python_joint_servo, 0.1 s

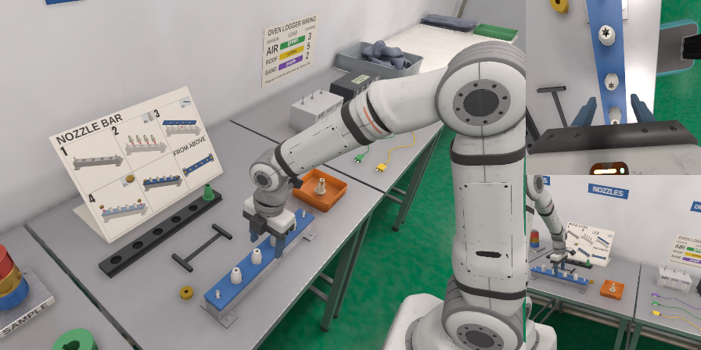R joints -5 16 121 -1 43 -80, 487 35 84, 0 -1 -100, -100 8 0, 62. Torso joints 455. Base. Camera 205 504 716, 43 -66 -61, -82 -57 4
arm.servo_j([-0.085, 0.275, 2.107, -0.010, 0.757, -1.396])
arm.gripper.move(0.062)
torso.move(0.455)
base.move(0.000, 0.000, 0.000)

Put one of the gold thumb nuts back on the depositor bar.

arm.servo_j([-0.106, 0.231, 2.050, -0.009, 0.858, -1.410])
arm.gripper.move(0.044)
